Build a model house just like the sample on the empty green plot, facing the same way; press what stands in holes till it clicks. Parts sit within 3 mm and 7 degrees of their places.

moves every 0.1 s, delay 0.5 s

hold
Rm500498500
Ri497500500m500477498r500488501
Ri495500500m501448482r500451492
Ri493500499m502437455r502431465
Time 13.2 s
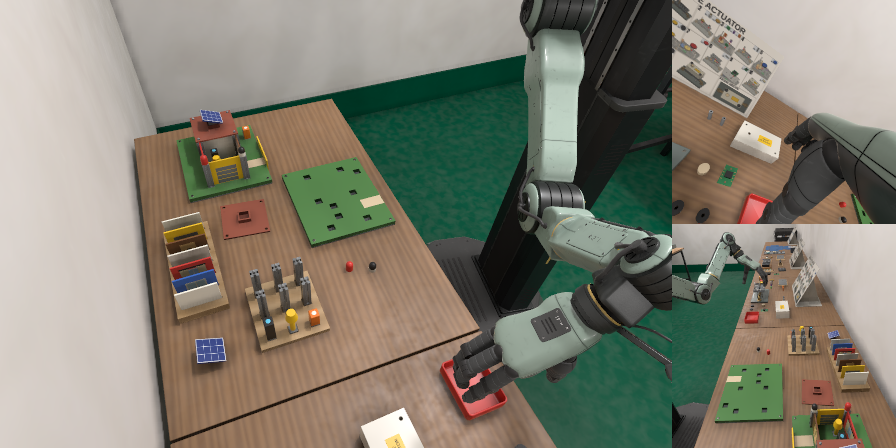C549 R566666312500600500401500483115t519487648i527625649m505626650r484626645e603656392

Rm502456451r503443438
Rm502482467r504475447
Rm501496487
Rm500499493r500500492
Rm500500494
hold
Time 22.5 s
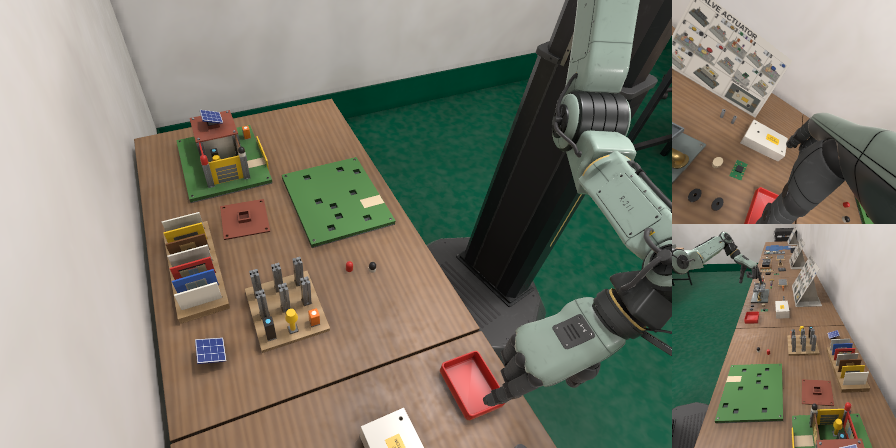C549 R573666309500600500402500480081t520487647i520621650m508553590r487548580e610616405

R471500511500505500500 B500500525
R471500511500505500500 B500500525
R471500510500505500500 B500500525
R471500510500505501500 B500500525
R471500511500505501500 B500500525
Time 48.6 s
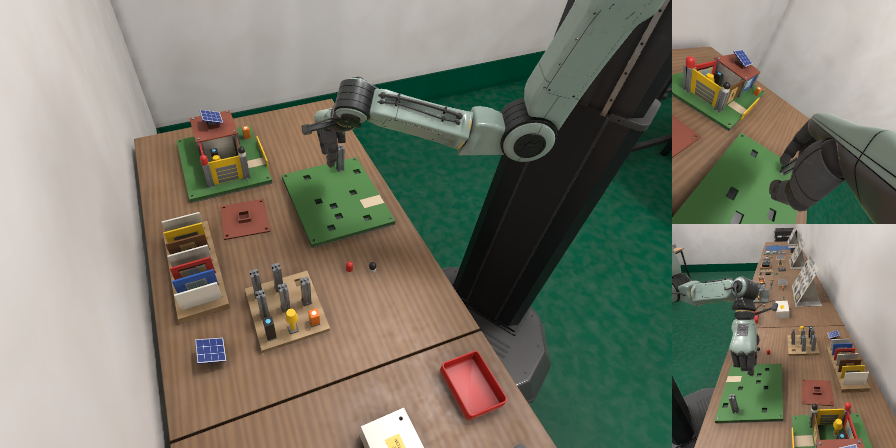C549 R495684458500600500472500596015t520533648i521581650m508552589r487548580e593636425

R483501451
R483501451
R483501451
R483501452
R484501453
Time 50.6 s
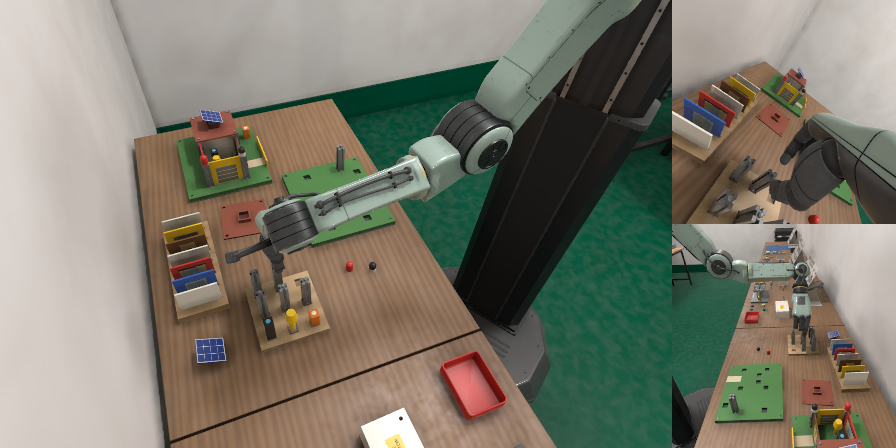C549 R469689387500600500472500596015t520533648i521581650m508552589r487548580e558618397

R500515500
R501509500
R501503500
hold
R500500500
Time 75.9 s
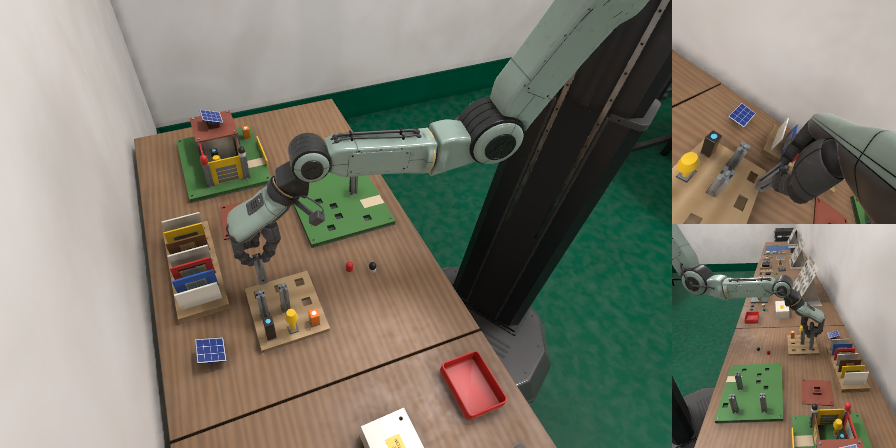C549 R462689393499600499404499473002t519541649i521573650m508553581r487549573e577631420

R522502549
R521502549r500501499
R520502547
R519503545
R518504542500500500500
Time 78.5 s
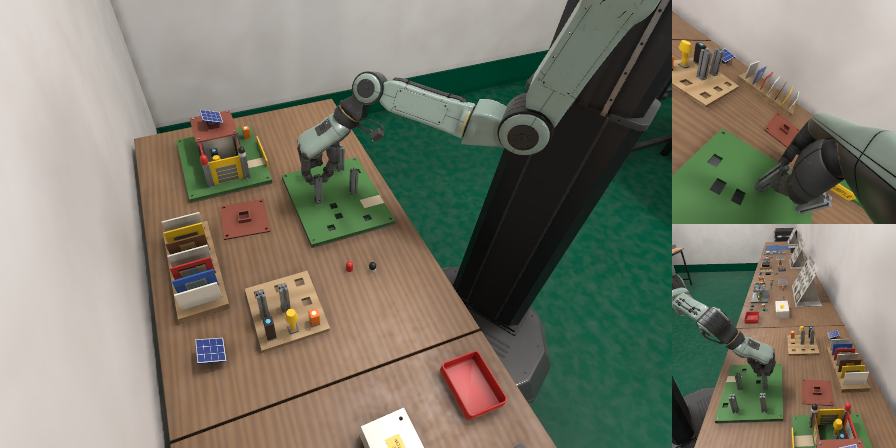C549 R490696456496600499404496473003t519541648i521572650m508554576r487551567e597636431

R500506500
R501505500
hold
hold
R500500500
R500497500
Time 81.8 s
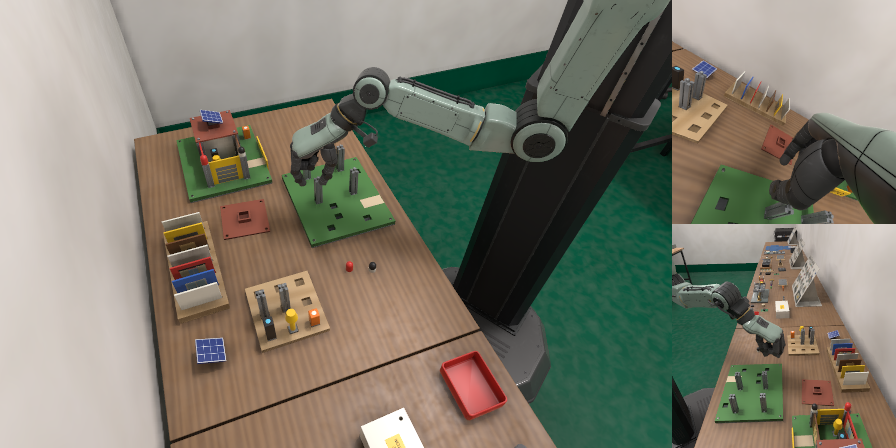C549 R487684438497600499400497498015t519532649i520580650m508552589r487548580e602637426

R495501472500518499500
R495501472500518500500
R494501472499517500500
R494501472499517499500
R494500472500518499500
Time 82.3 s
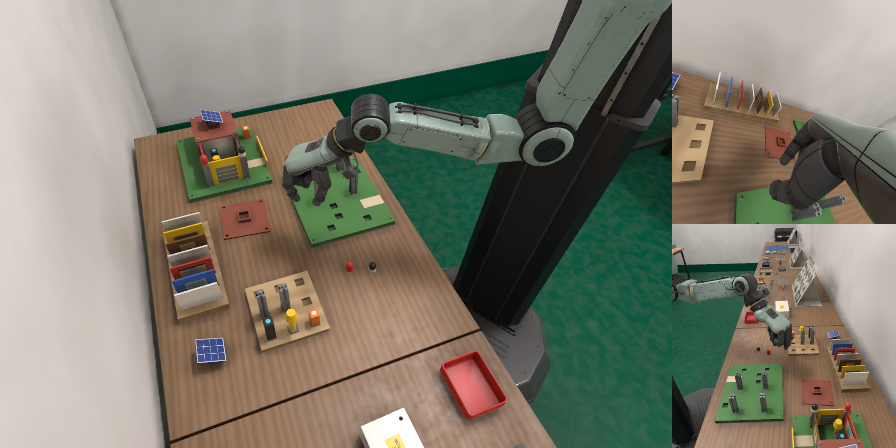C549 R483684422498600500407498536015t519532649i520580650m508552589r487548580e600637423

R494500472500518499500
R495501472499518499500
R495501472499518499500
R494500472500518499500
R494500472500517499500
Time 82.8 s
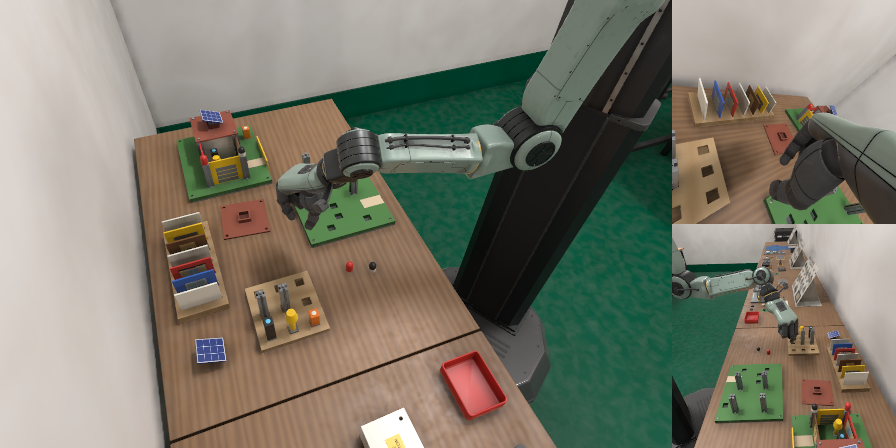C549 R480684406498600500424499566015t519532649i520580650m508552589r487548580e590635418

R495501473500517499500
R494501473500518499500
R494502471500516499500
R494503471500512499500
R495505474499507500500
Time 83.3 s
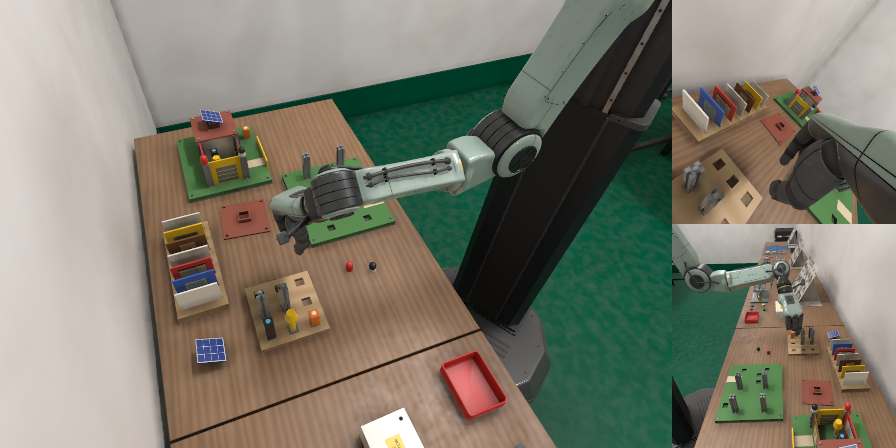C549 R477685392499600500448500586015t519532649i520580650m508552589r487548580e575629406

R497507482499503500500
R499507490
hold
hold
hold
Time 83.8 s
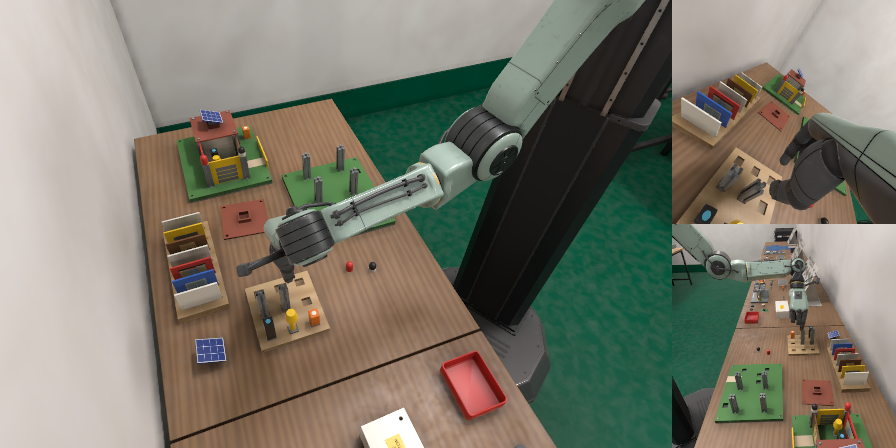C549 R474687377500600500472500596015t519532649i520580650m508552589r487548580e560618393

R500500500
hold
hold
R500503500
R500507499500499500500
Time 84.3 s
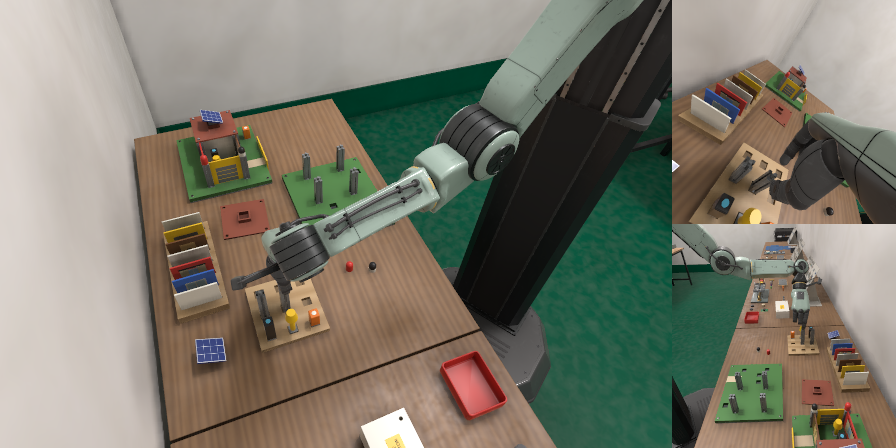C549 R474689374500600500473500596015t519532649i520580650m508552589r487548580e558616391

R500512499
R500515500
R500516500
R500515500
R500509500
hold
R500500500
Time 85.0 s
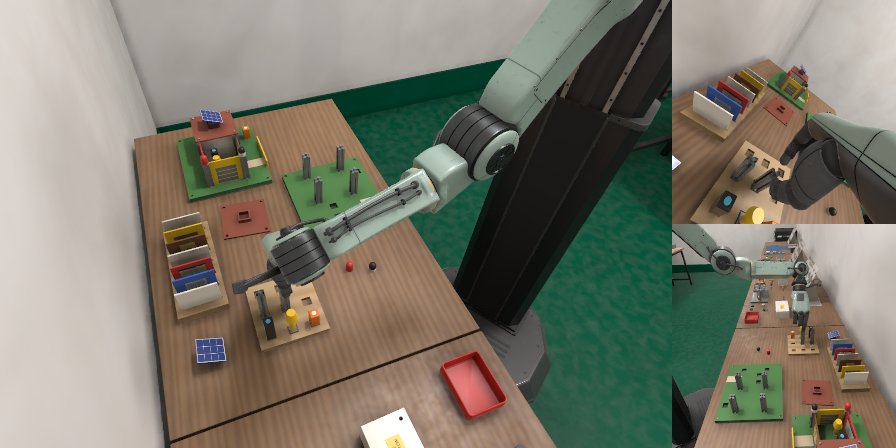C549 R474693374500600500472500596015t519532649i520580650m508552589r487548580e557615390

hold
Rt500503500i500498500
Rt501506500i501494500
hold
Rt500505500i500494500
Rt500505500i500495500
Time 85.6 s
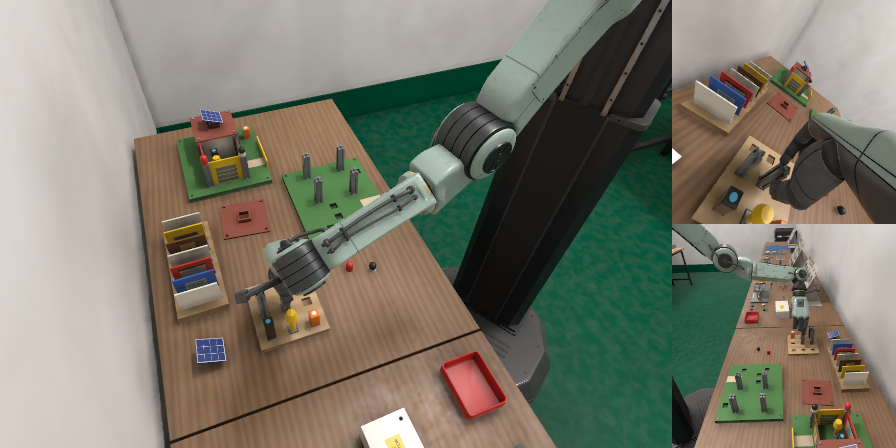C549 R474698374500600500472500596014t519532649i520580650m508552589r487548580e556614390

Rt500505500i501494500
Rt500504499i501495499
Rt501509496i502490496m500500497r500501497
Rt501515494i502485494m501500496r500500496
Rt501516495
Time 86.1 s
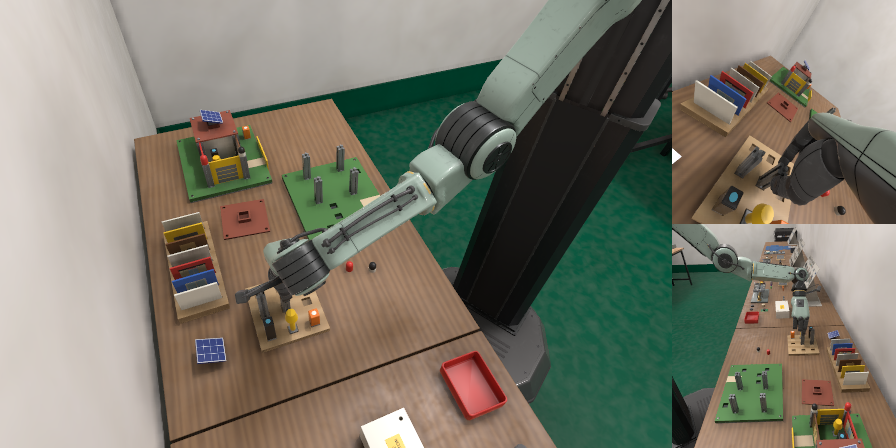C549 R474698374500600500472500596004t520539649i521573651m507552589r487548580e556614390

R500498500m500500496r500500497
R500490501m500500496r500500497
R502482503m500500496r500500497
R508481512m500500496r500501497
R515485521m500500496r500501497
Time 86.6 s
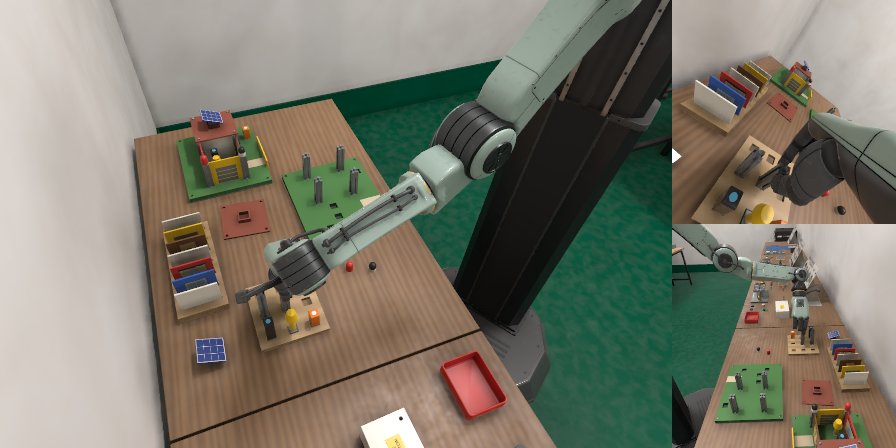C549 R474698374500600500472500596002t519540648i521571650m508552585r487548576e556614390

R520488527
R525492534501500500500t502515495m500501497r500501497
R529496540
R532499544
R533501545501500500500m500501499r500501499
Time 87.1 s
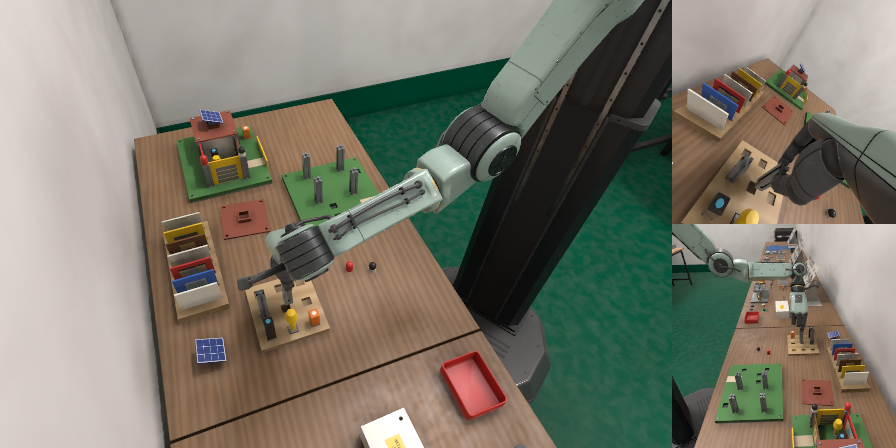C549 R477690379500600500472500596002t519540648i521571650m508552579r487549571e563621395

R533502546
R533502545
R532502545502500500500
R532503544
R531503543
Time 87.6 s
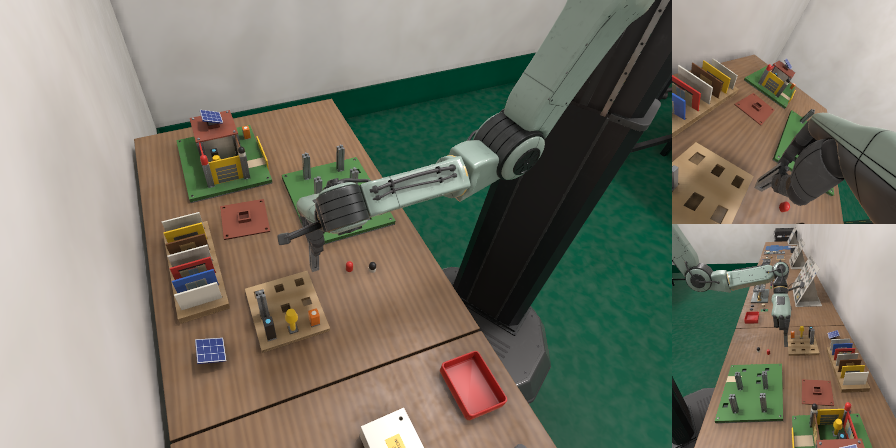C549 R493688401499600500471500596003t519541648i521571650m508554576r487551568e583632410

R530502541
R528503538
R525505534
R517508524
R509510513
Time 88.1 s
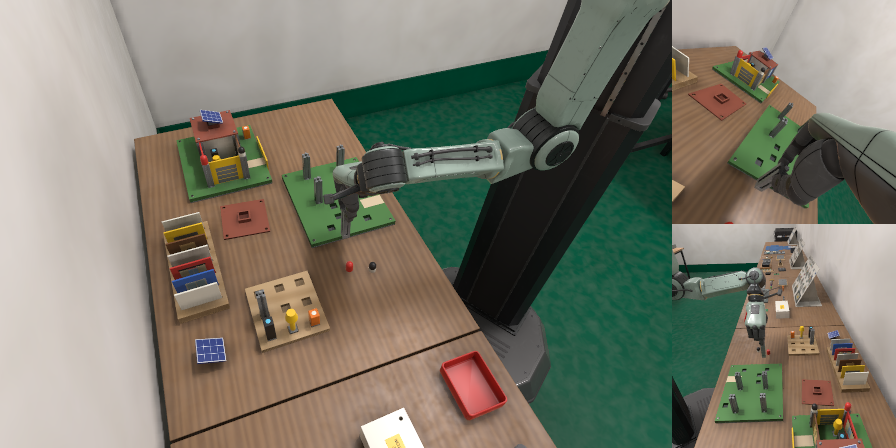C549 R511689425499600501471499596003t519541648i521571650m508554576r487551568e606637423

R504507505
hold
R500500500501500501500
hold
hold
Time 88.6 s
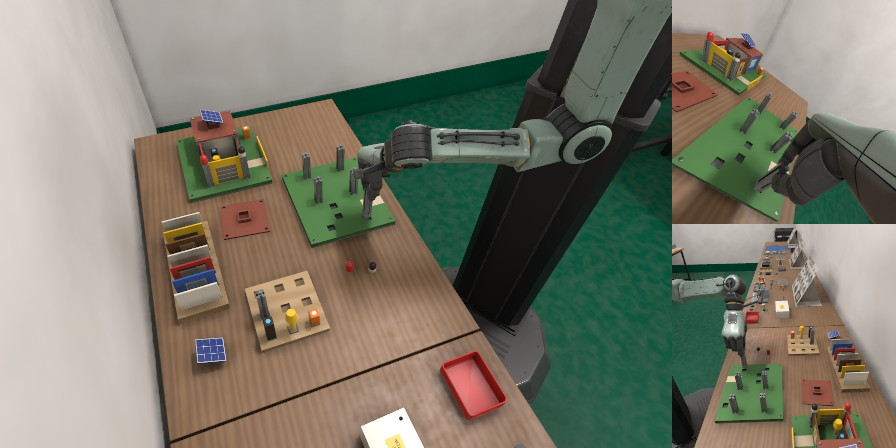C549 R522692441499600501471498596003t519541648i521571650m508554576r487551568e620637426

hold
R499502499503500499500
R499503499505499498500
R499502499504499498500
hold
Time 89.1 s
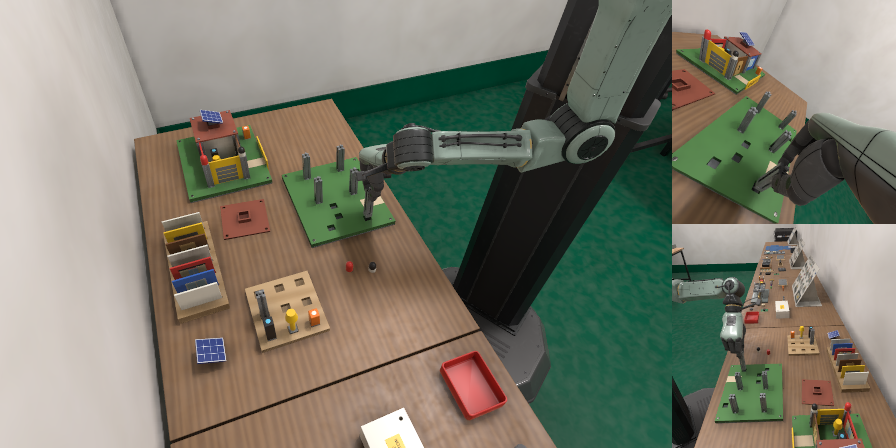C549 R523693441498600502471497596003t519541648i521571650m508554576r487551568e621637426

hold
hold
hold
R501501501497500501500t503514496
R501501501494501501500
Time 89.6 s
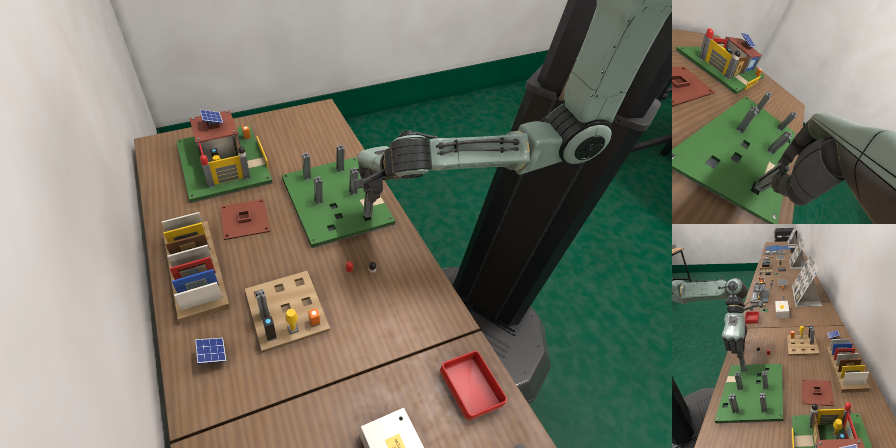C549 R522694441501600508470493595003t519541648i521571650m508554576r487551568e619637426

R501500501496501501500
hold
hold
hold
hold
R500500500499498500500
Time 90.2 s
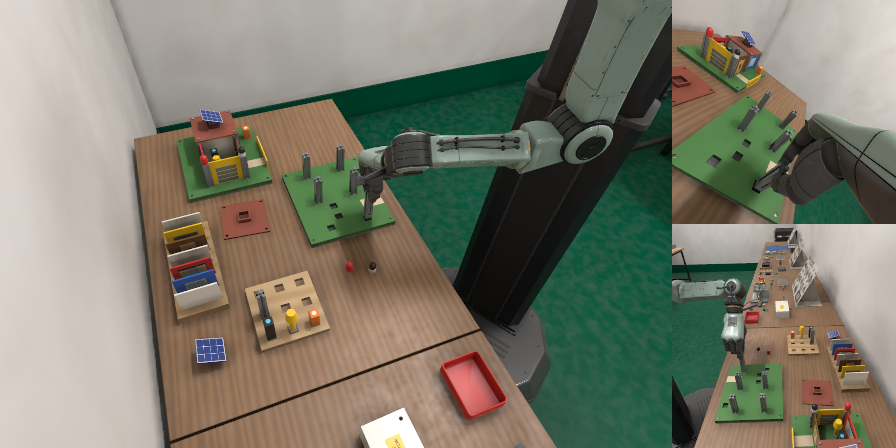C549 R522694441499600502471498596003t520540648i521571650m508554576r487551568e621637426

R500500500499497499500
R500501500
R500503500
R500505500
R500505500
hold
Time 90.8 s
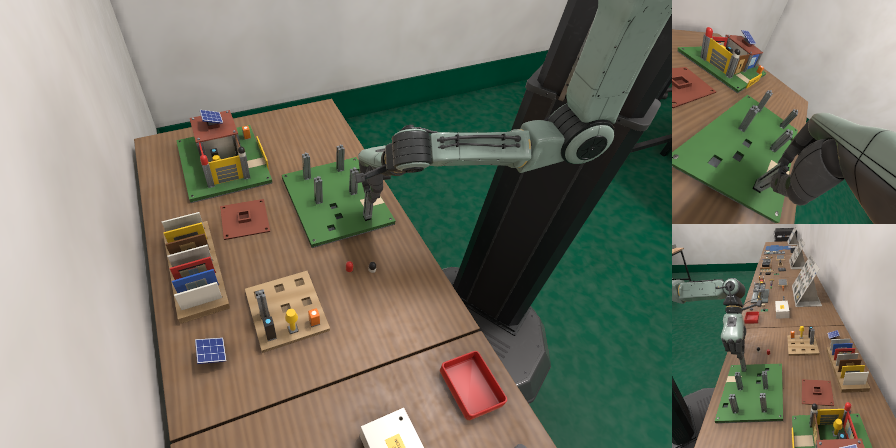C549 R522694441499600501469499595003t520540648i521571650m508554576r487551568e621637426

hold
R500500500
hold
hold
R500503500
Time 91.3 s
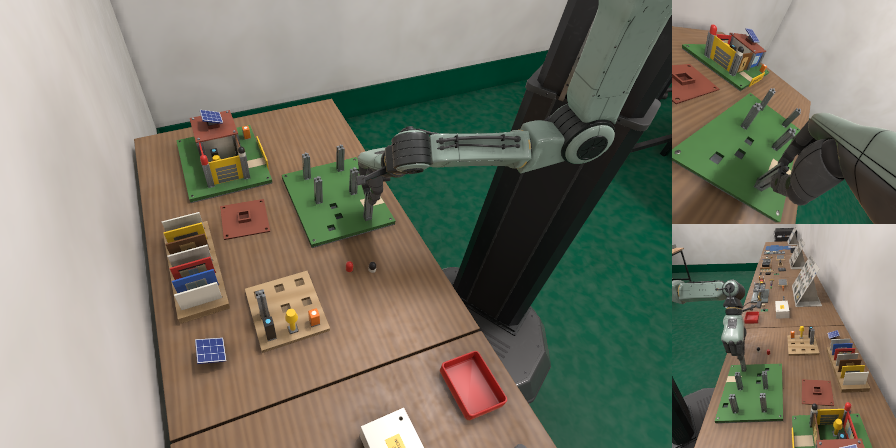C549 R522696441500600501469499595003t520540648i521571650m508554576r487551568e621637426

R500506500
R500507500
R500506500
R500505499
hold
R500504500
hold
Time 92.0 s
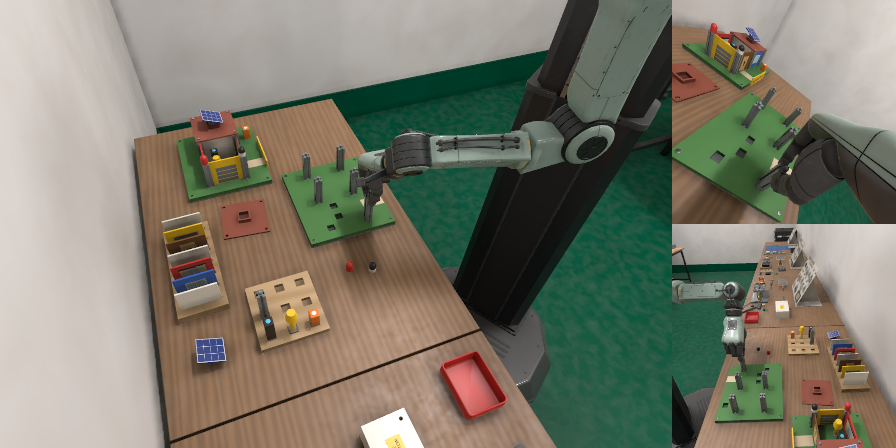C549 R522698441500600501469499595003t520540648i521571650m508554576r487551568e621637426

R500503500
R500500500
R500497500
R500497500
hold
hold
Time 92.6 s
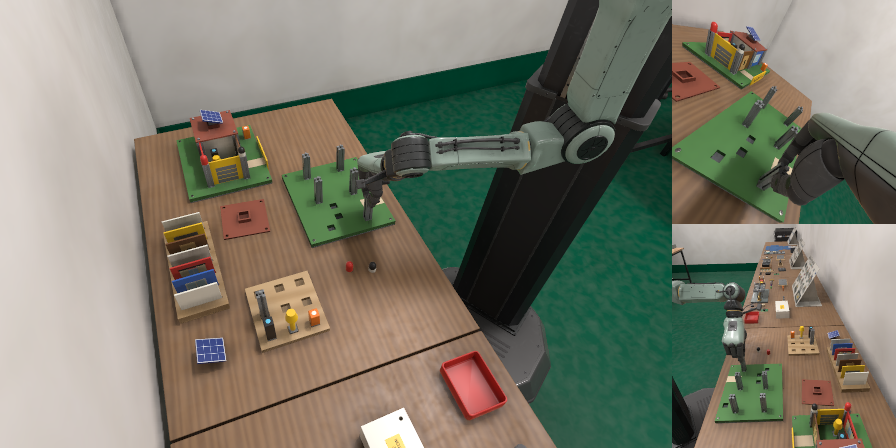C549 R522698441500600502469498595003t520541648i521571650m508554576r487551568e621637426

Rt500507498i501493498
Rt500499500i500499500
Ri500501500
hold
Rt501500500i500501500
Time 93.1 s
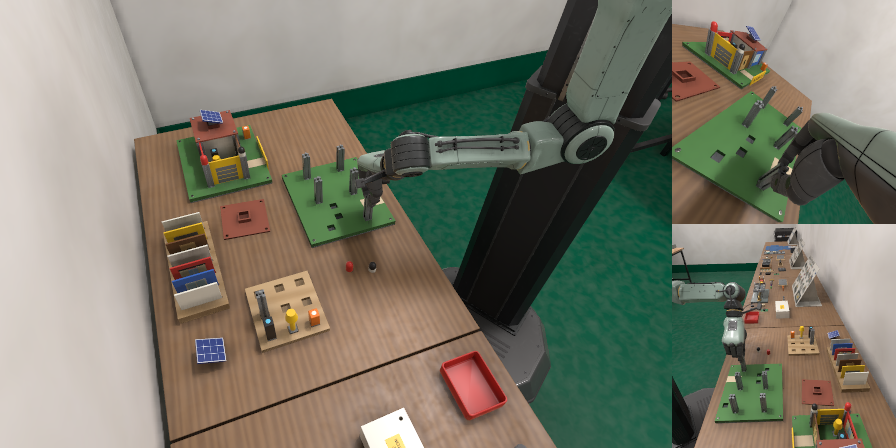C549 R522698441500600501469499595004t520540648i521571650m508554576r487551568e621637426

Rt500499500
Rt500495500i499505500m500500501r500500501
Rt499494500i499506500m500501504r500498505
Rm500498508r500499506
Rm500498509r500499507
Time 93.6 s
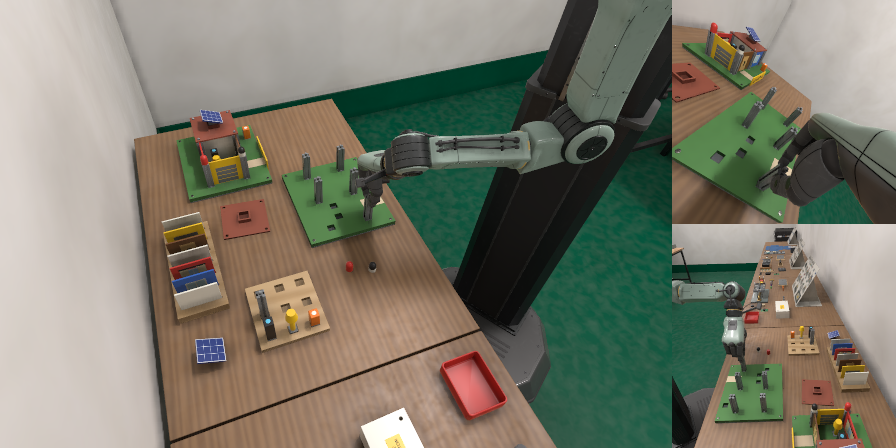C549 R522697441500600501469499595007t520538649i521574650m508554576r487551568e621637426

Rr500499506
Rr500499505
R500495500m499500503r500499503
R500487500
R497479496m500500503
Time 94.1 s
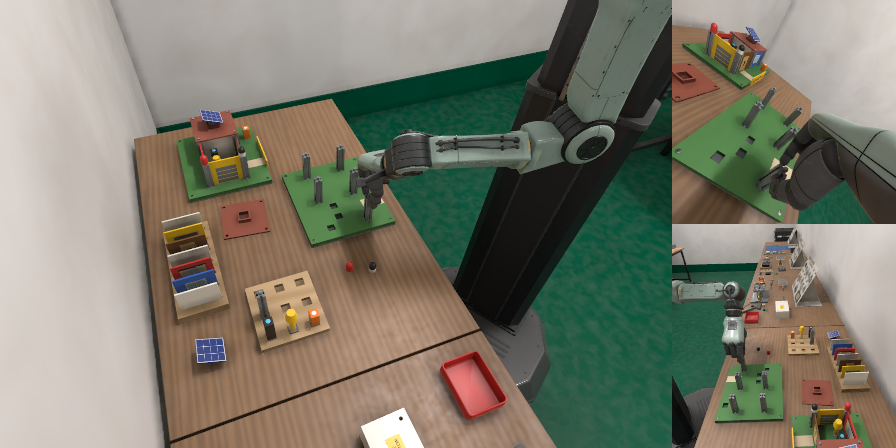C549 R522697441500600501469499595015t520532649i520580650m508552584r487550574e621637426

R492472489
R486474483500496500500
R481484479499491500500
R479493476499487499500
R479496475500484499500
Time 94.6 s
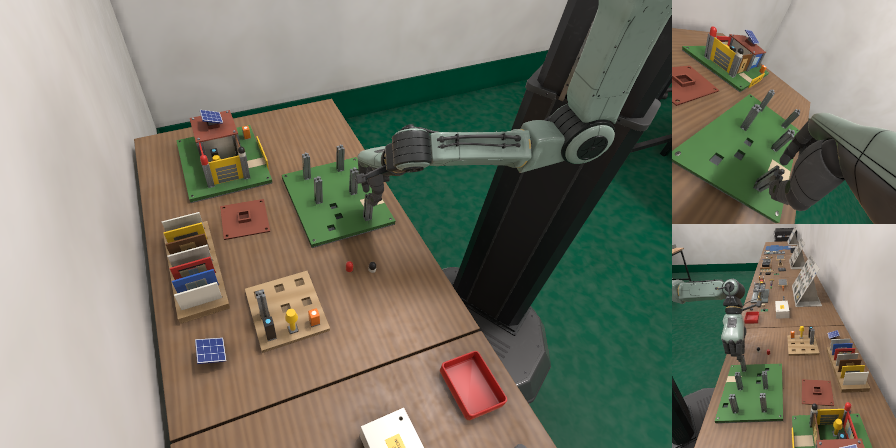C549 R522692440500600501469499595015t519532649i520580650m508552589r487548579e621637426

R479498475500482500500
R480499475499482500500
R479500475499483500500
R479501476499483501500
R479501476499482501500
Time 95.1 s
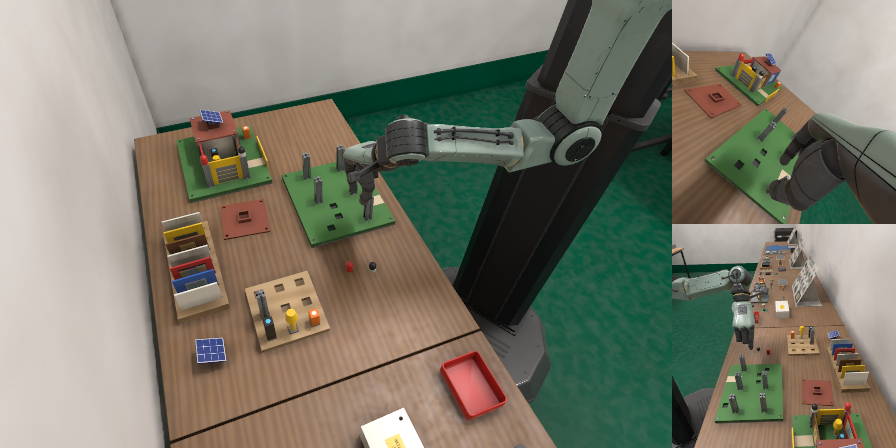C549 R512684429500600501452499588015t519532649i520580650m508552590r487548579e613637425

R480500476500482500500
R480500476499482500500
R479500475499482501500
R480501476499483501500
R479501476499483500500
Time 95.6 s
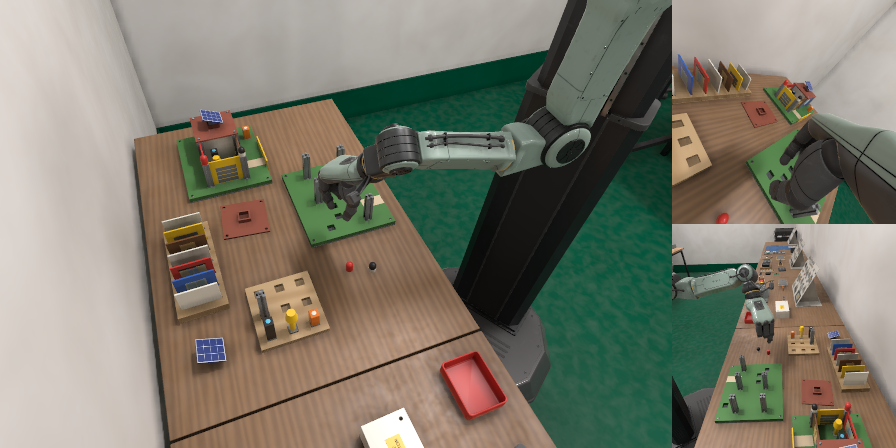C549 R500684415500600501425499566015t519532649i520580650m508552590r487548579e607637423

R480501476499483500500
R479500475499482501500
R479501475499482501500
R480501476499483500500
R480500476499483500500
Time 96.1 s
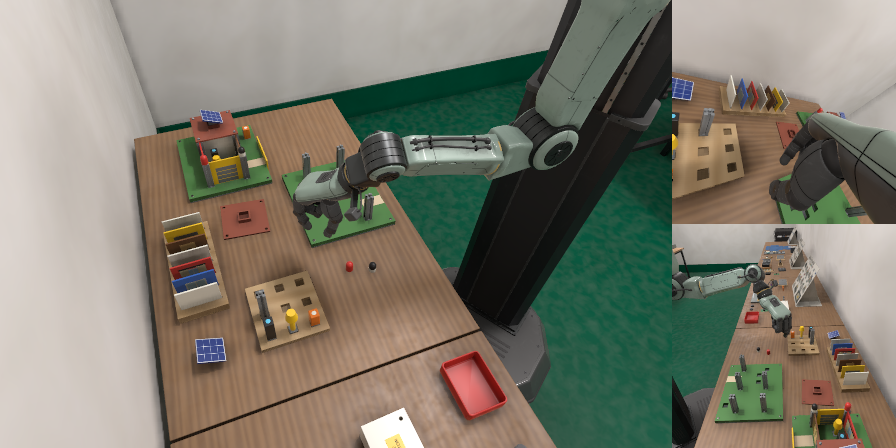C549 R488684400501600501406500535015t519532649i520580650m508552590r487548579e599637420

R479500476499482501500
R479501476499482501500
R479502476499483500500
R479502476499485500500
R479503475499488500500
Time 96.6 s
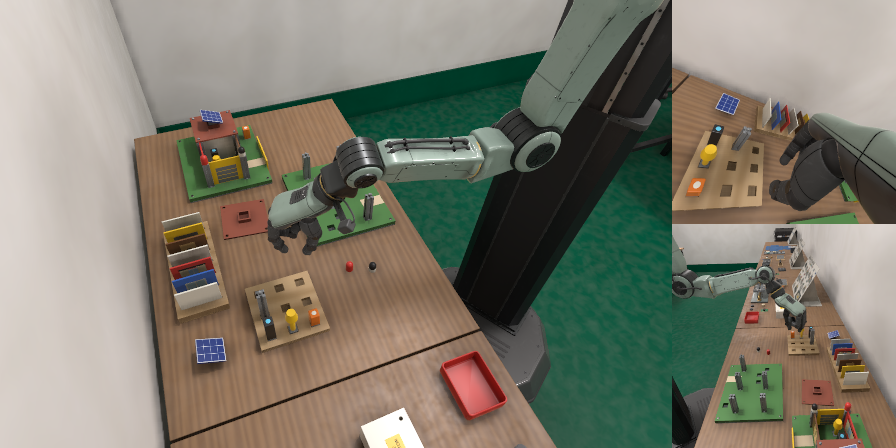C549 R477685388500600501400500505015t519532649i520580650m508552590r487548579e589635417

R482505479499492500500
R488508486
R494507492
hold
R500500500
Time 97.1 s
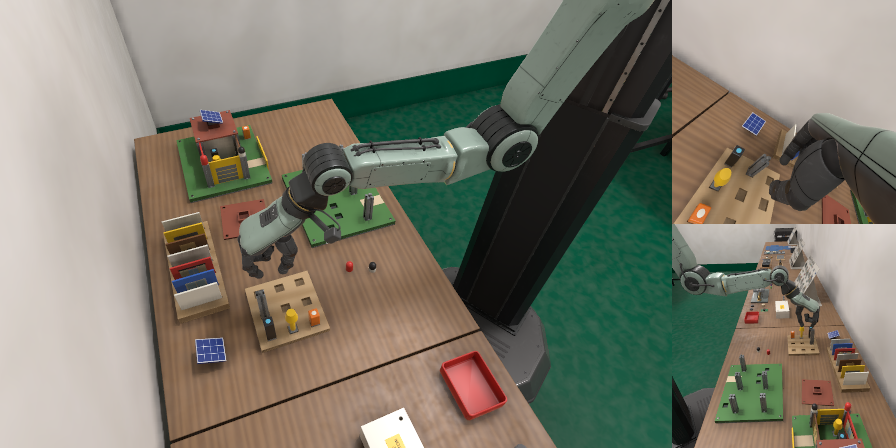C549 R464686373501600501403501474015t519532649i520580650m508552590r487548579e575630412

hold
hold
hold
R500503500
R500507501499500501500
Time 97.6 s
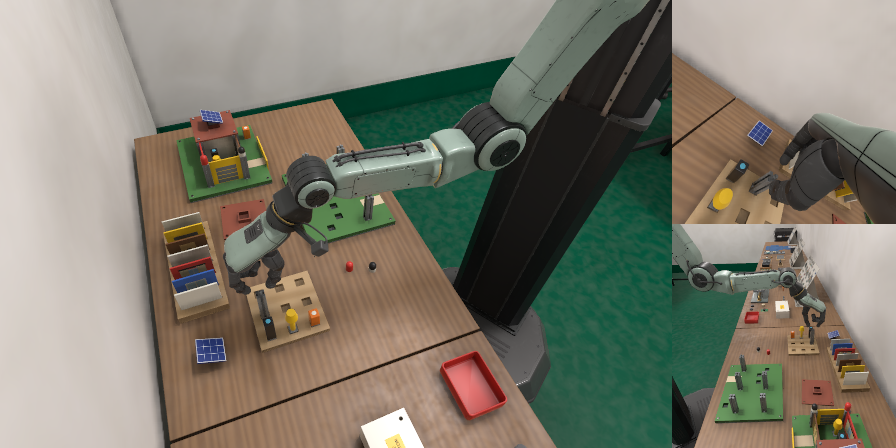C549 R462688370500600500404500473015t519532649i520580650m508552590r487548579e571628411

R501512501
R501516500
R500517500
R500515500
R500509500
hold
